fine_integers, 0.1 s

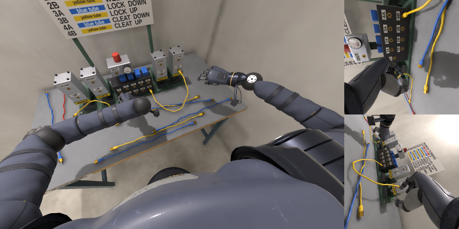R 522 -326 170, 68 12 -72, 34 82 46, 18, tips 15 24 124, 15 70 126, 6 44 74, -10 40 66, -21 39 60. L 529 125 95, 13 74 -67, -98 19 2, 18, tips 15 -24 125, 16 -70 126, 7 -43 74, -10 -40 66, -21 -39 60. Base. Camera 116 -21 602, 50 -16 -85, -30 -95 0
52176,-32569,17044,6535,23307,4274,1817,1519,2373,12405,1529,6997,12559,586,4383,7416,-997,4004,6598,-2121,3917,5979,52858,12531,9533,-15272,18675,7088,1781,1532,-2380,12479,1553,-7008,12570,669,-4313,7364,-972,-4020,6607,-2102,-3892,5980,0,0,0

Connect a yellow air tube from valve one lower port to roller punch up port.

51949,-32903,16620,6896,23199,4243,1788,1533,2370,12402,1511,7016,12556,575,4379,7420,-1001,4065,6526,-2097,3914,5950,52533,12916,9410,-15616,18401,7214,1764,1544,-2351,12484,1548,-7017,12568,666,-4311,7310,-980,-4021,6554,-2079,-3884,5984,0,-1,-1
